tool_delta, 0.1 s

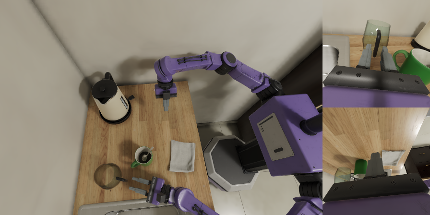R 24 677 353, 4 91 -42, 100 0 9, 0. L -115 730 17, -96 9 25, 25 0 97, 26. Camera 1724, 0 89 46, 100 0 0

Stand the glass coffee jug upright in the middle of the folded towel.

R500500500 L497501507500500500500
